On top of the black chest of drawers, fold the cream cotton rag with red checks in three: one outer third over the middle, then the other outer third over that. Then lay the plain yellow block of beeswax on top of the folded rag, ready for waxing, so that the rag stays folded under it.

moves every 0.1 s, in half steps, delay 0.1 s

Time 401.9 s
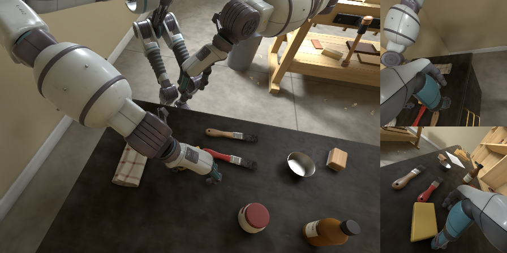C556 R507650306500600500598500478091t521495653i530606654m506607655e396547364 L508621373500600500586500551038t522471653i530413655m506413655e624571448

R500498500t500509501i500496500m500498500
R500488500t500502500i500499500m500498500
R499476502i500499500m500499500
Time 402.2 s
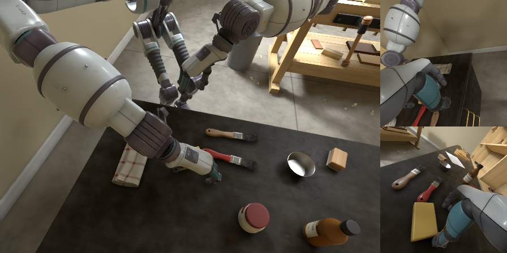C556 R507649306500600500598500478085t521499654i530604654m506606655e395547364 L508621373500600500586500551038t522471653i530413655m506413655e624571448

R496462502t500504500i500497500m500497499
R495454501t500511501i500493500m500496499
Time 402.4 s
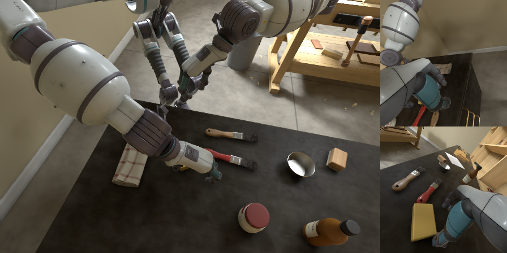C556 R507645306500600500598500478085t521499654i530604654m506605654e394546365 L508621373500600500586500551038t522471653i530413655m506413655e624571448

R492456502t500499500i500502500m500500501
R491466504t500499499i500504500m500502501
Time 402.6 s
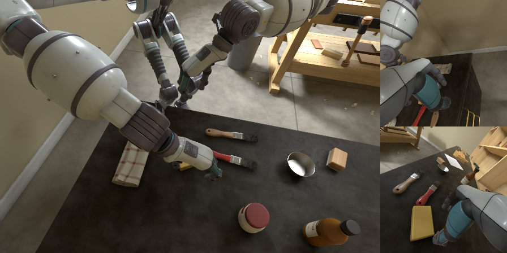C556 R506640307500600500598500478077t521504654i530600655m506603654e392544366 L508621373500600500586500551038t522471653i530413655m506413655e624571448

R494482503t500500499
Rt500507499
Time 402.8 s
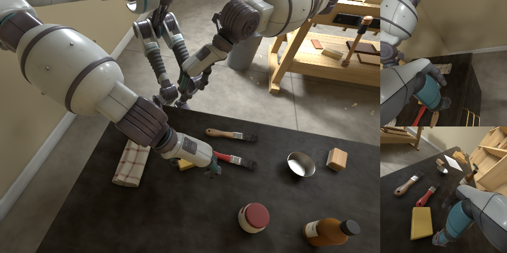C556 R505638307500600500598500478082t521502653i530605655m506605655e391543367 L508621373500600500586500551038t522471653i530413655m506413655e624571448

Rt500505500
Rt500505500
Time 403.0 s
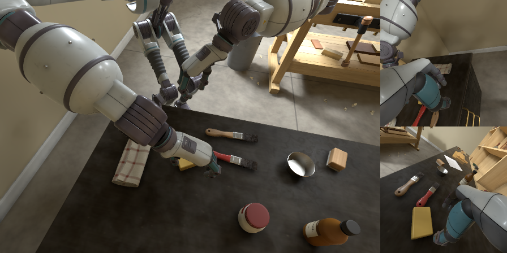C556 R505638307500600500598500478078t521507653i530605654m506606655e391543367 L508621373500600500586500551038t522471653i530413655m506413655e624571448

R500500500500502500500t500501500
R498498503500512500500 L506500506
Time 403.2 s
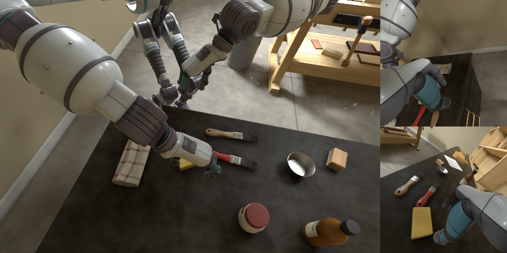C556 R505638307500600500597500477076t522508653i530605654m506606655e391543367 L508621373500600500586500551038t522471653i530413655m506413655e624571448

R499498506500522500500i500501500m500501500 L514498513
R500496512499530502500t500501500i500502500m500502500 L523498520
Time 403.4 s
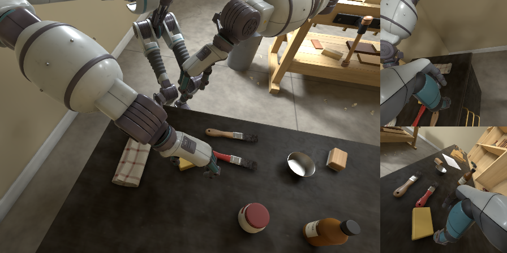C556 R505638307500600500595500470077t521508653i530605654m506606655e391540368 L509621374500600500586500551038t522471653i530413655m506413655e625572450

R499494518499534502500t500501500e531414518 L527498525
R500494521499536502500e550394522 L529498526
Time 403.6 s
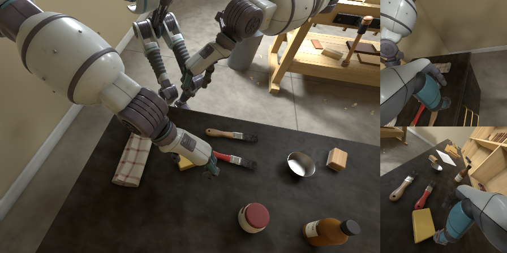C556 R505638309500600500591500458078t522508653i530606655m506607655e394532370 L512620376500600500586500551038t522471653i530413655m506413655e628572453

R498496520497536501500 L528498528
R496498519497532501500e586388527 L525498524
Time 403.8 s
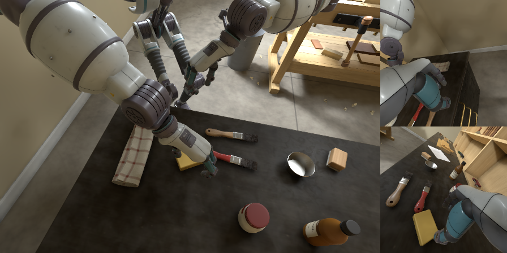C556 R505637312500600500584500446078t522509653i530607654m506607655e401519372 L515620379500600500586500551038t522471653i530413655m506413655e630572456

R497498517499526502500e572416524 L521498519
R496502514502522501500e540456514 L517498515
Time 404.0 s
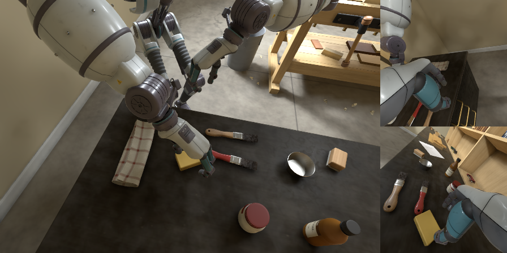C556 R504637314500600500579500438078t522509653i530607654m506607655e409510375 L518620382500600500586500551038t522471653i530413655m506413655e632572459

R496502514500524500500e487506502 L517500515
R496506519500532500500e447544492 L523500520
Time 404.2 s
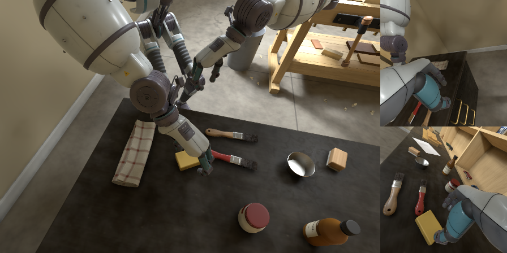C556 R504637316500600500573500432078t522509653i530607654m506607655e408510375 L520620383500600500586500551038t522471653i530413655m506413655e634572461

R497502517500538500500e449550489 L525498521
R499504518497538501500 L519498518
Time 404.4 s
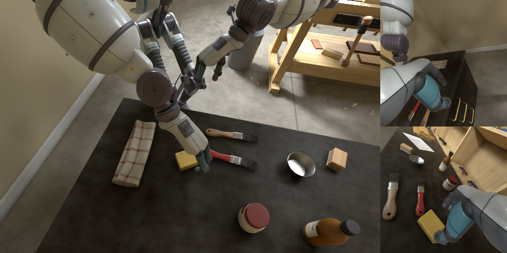C556 R504638317500600501563500422078t522509653i530607654m506607655e402515374 L522620385500600500586500551038t522471653i530413655m506413655e636572464

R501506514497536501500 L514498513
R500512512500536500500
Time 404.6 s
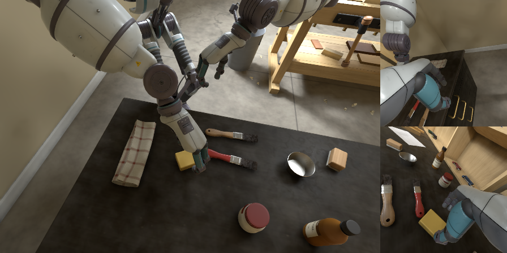C556 R504638319500600500552500414078t522509653i530607654m506607655e400518373 L524619387500600500586500551038t522471653i530413655m506413655e637573466

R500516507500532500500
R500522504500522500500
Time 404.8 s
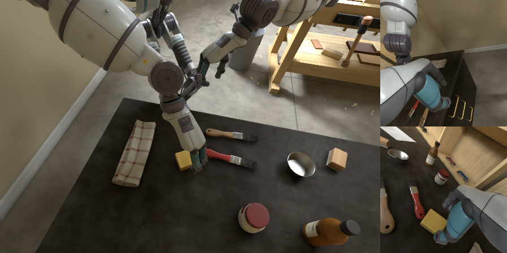C556 R504640320500600500541500409078t522509653i530607654m506607655e402520372 L524619387500600500586500551038t522471653i530413655m506413655e637573466

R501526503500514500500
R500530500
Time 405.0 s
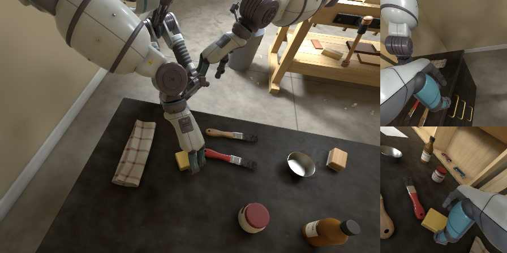C556 R504642320500600500535500406078t522509653i530607654m506607655e403522370 L524619387500600500586500551038t522471653i530413655m506413655e637573466

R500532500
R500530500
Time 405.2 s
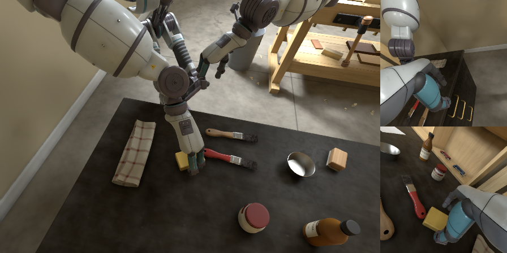C556 R504646320500600500535500406078t522509653i530607654m506607655e404524369 L524619387500600500586500551038t522471653i530413655m506413655e637572466

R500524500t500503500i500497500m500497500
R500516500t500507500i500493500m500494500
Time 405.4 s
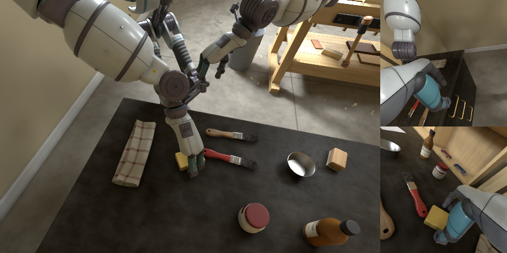C556 R504649320500600500535500406077t522509653i530606654m506607655e404525368 L524619387500600500586500551038t522471653i530413655m506413655e637572466

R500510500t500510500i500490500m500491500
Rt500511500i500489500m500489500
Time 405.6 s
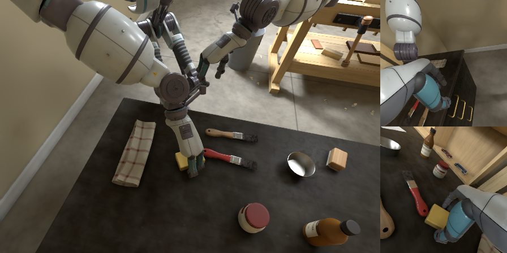C556 R504650320500600500535500406066t522515653i530600655m506602655e405526367 L524619387500600500586500551038t522471653i530413655m506413655e637572466

Rt500511500i500494500m500489500
Rt500497500i500499500m500494500
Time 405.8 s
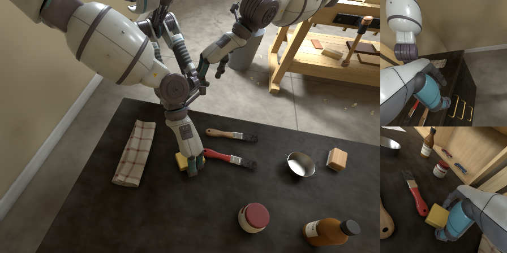C556 R504650320500600500535500406057t522519653i530596655m506596655e405526367 L524619387500600500586500551038t522471653i530413655m506413655e637573466

Rt500501500i500498500m500499499
Rt500508499i500494499m500498498
R500496500t501516498i500491499m500497499
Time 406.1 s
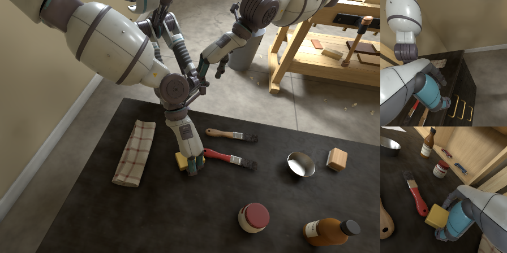C556 R504650320500600500535500406058t522517653i530595655m506595655e405526367 L524619387500600500586500551038t522471653i530413655m506413655e637573466

R500484500m500497499
R499470502t501515498i500490499m500494499
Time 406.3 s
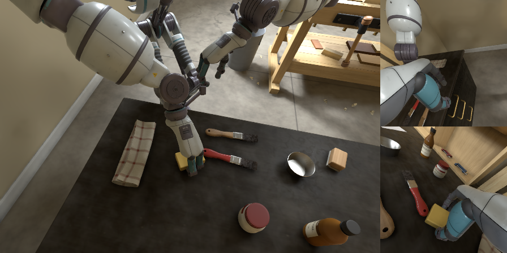C556 R504649320500600500535500406056t522519653i530594654m506595654e404525368 L524619387500600500586500551038t522471653i530413655m506413655e637573466

R496458502
R492454502
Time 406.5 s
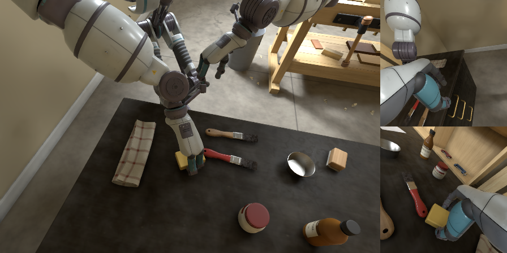C556 R504646320500600500535500406055t522519653i530594655m506595654e403523369 L524619387500600500586500551038t522471653i530413655m506413655e637573466

R490456501
R490468501
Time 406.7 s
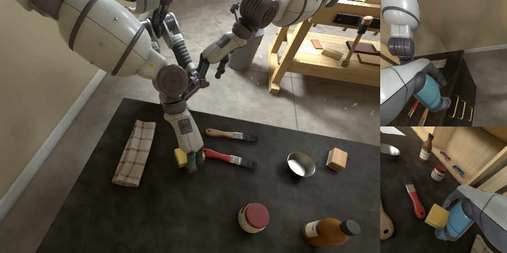C556 R503641320501600500535500406055t522519653i530594655m506595654e401521372 L524619387500600500586500551038t522471653i530413655m506413655e637573466

hold
hold
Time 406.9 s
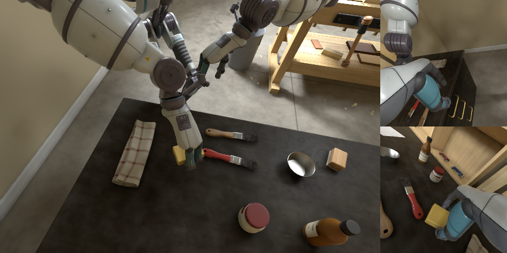C556 R502638321501600500535500406055t522519653i530594655m506595654e399520373 L524619387500600500586500551038t522471653i530413655m506413655e637573466

R500500500
hold
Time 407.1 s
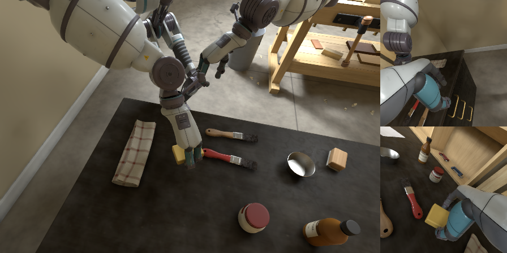C556 R502638321500600500535500406055t522519653i530594655m506595654e399520373 L524619387500600500586500551038t522471653i530413655m506413655e637573466

R497494501499496502500e500492504
R490488501499484502500e483490513
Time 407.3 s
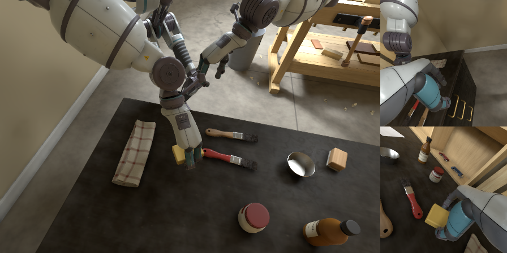C556 R502638321500600500535500406055t522519653i530594655m506595654e399519373 L524619387500600500586500551038t522471653i530413655m506413655e637573466

R479482504500474500500e463490524
R466478506501470498500
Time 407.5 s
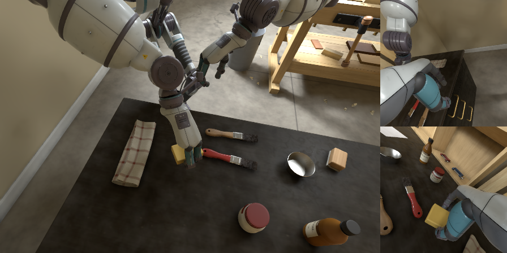C556 R500636321500600500542500409055t522519653i530594655m506595654e396518375 L524619387500600500586500551038t522471653i530413655m506413655e637573466

R455476506501468498500
R445478507502466501500
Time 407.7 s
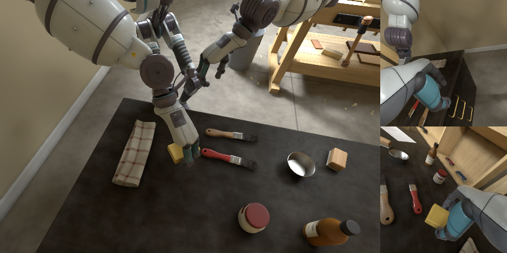C556 R496634322500600500552500415055t522519653i530594655m506595654e389518379 L524619387500600500586500551038t522471653i530413655m506413655e637573466

R441482510502466501500e459470546
R441488510502468501500e475464543
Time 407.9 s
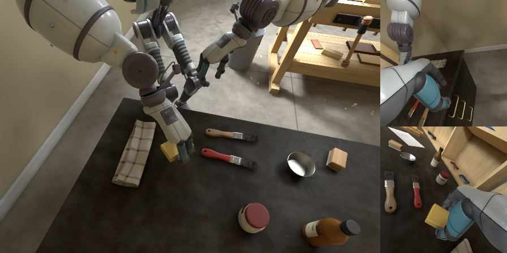C556 R490632323500600500563500422055t522519653i530594655m506595654e384515384 L524619387500600500586500551038t522471653i530413655m506413655e637573466

R444492509502470501500e478470538
R446496505502470501500e450514531
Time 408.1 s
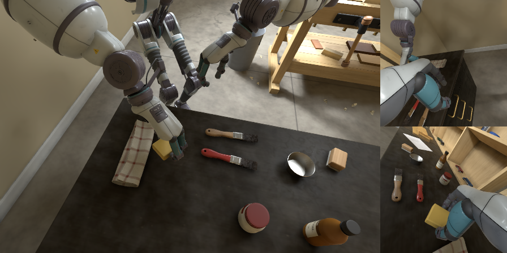C556 R484631324500600500572500430055t522519653i530594655m506595654e381512389 L524619387500600500586500551038t522471653i530413655m506413655e637573466

R446498505502470501500
R444504509502470501500
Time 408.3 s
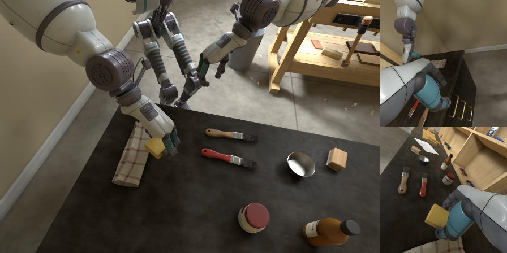C556 R479630324500600499579499439055t522519653i530594655m506595654e373518392 L524619387500600500586500551038t522471653i530413655m506413655e637573466

R438506510502468501500
R437512512504464500500
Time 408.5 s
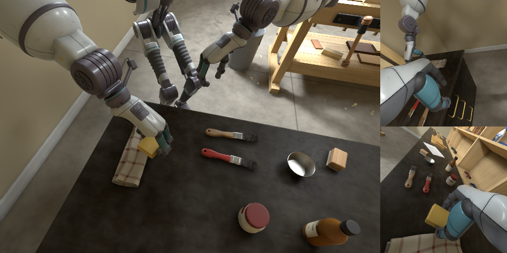C556 R472631325500600499585499448055t522519653i530594655m506595654e361531395 L524619387500600500586500551038t522471653i530413655m506413655e637573466

R437520512504464500500e426624528
R444528509502466501500e449598524
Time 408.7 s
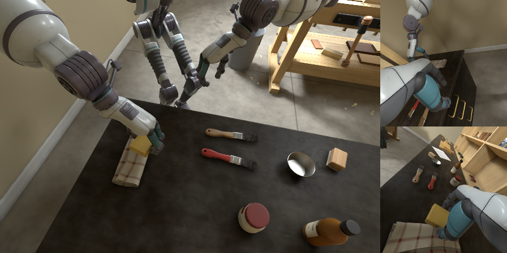C556 R466632326501600499592499460055t522519653i530594655m506595654e352545398 L524619387500600500586500551038t522471653i530413655m506413655e637573466

R458532508502466501500e471584511
R471534506503470502500e487566499
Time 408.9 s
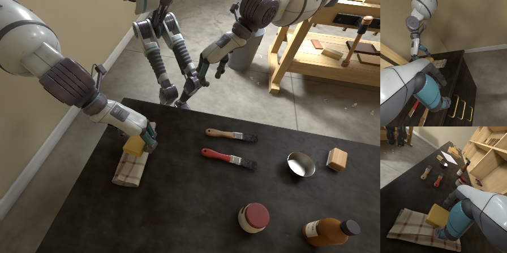C556 R461636327501600499596499472055t522519653i530594655m506595654e349554400 L524619387500600500586500551038t522471653i530413655m506413655e637573466

R482534503502478504500e493552496
R490530501501486503500
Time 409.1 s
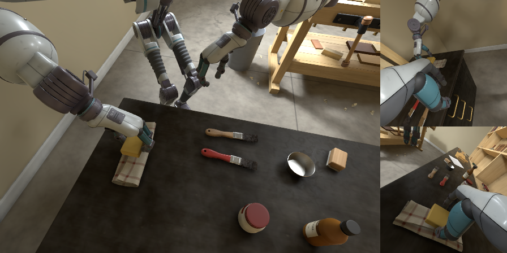C556 R458639327501600499598499482055t522519653i530594655m506595654e348559400 L524619387500600500586500551038t522471653i530413655m506413655e637573466

R496530502
R497526501
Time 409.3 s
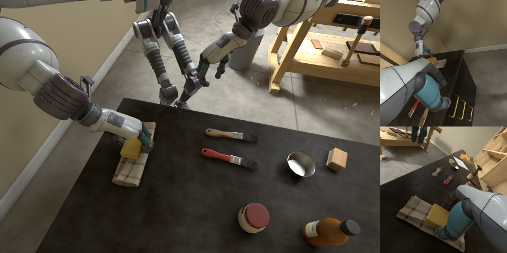C556 R458643328501600500599499487055t522519653i530594655m506595654e348563399 L524619387500600500586500551038t522471653i530413655m506413655e637573466

R500522500
R500514500t500509499i500494499m500497499
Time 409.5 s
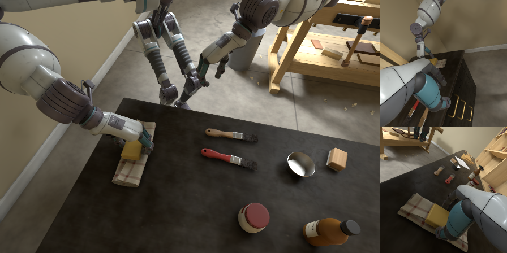C556 R457645328500600500599500486055t522519653i530594655m506595654e348565399 L524619387500600500586500551038t522471653i530413655m506413655e637573466

Rt500501500i500499500m500499500
Rt500499500i500501500m500501500
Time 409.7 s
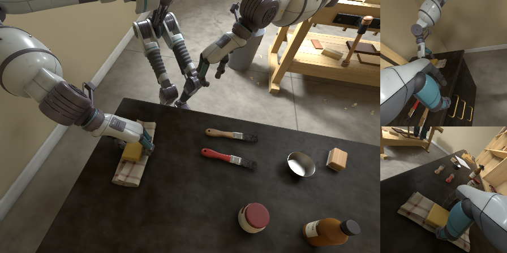C556 R457647328500600500599500486055t522519653i530594655m506595654e348566399 L524619387500600500586500551038t522471653i530413655m506413655e637573466

R500498500
R500498500i500501500m500501500
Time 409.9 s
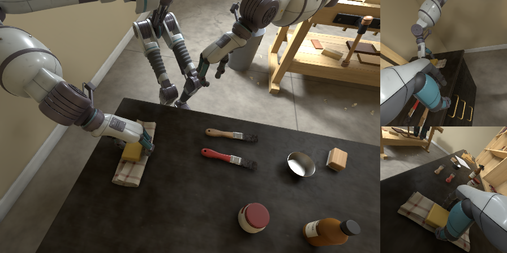C556 R457647328500600500599500486058t522517653i530595655m506596655e348566399 L524619387500600500586500551038t522471653i530413655m506413655e637573466

R500498500t500499500i500501500m500501500
Rt500496500i500504500m500504500
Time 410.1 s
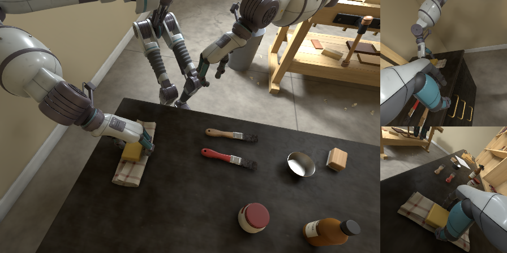C556 R457646328500600500599500486059t522517653i530596655m506596655e348565399 L524619387500600500586500551038t522471653i530413655m506413655e637573466

Rt500492500i500509500m500508500
Rt500492500i500509500m500509500
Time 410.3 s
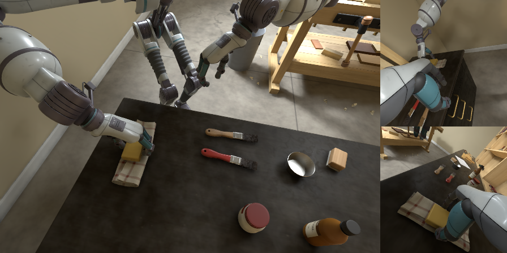C556 R457646328500600500599500486063t522515653i530598655m506599655e348565399 L524619387500600500586500551038t522471653i530413655m506413655e637573466

Rt500496500
hold
